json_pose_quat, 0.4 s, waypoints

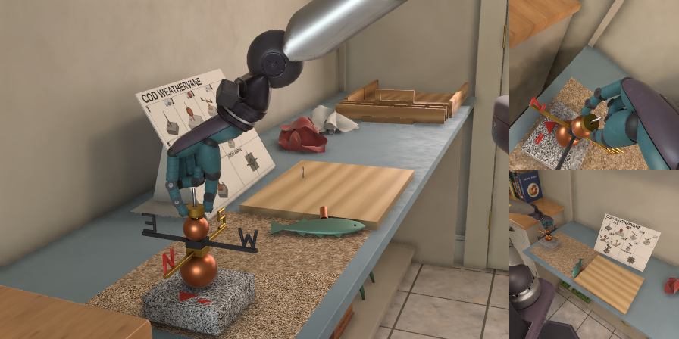R 653 168 968, 3 8 -100, 94 -34 0, 1, tips 1 36 124, 30 59 125, 7 45 68, -10 41 61, -22 40 55. Base. Camera 557 988 1257, 1 -96 -28, -100 0 -3
{"arm": {"position": [0.653, 0.168, 0.968], "rotation": [0.022, -0.818, -0.574, -0.036], "gripper": 0.001, "thumb": [0.001, 0.036, 0.124], "index": [0.030, 0.059, 0.125], "middle": [0.007, 0.045, 0.068], "ring": [-0.010, 0.041, 0.061], "little": [-0.022, 0.040, 0.055]}, "base": [0.000, 0.000, 0.000]}

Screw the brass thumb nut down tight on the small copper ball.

{"arm": {"gripper": 0.000, "thumb": [0.018, 0.047, 0.122], "index": [0.021, 0.047, 0.120], "middle": [0.007, 0.045, 0.069], "ring": [-0.010, 0.041, 0.062], "little": [-0.022, 0.040, 0.056]}}
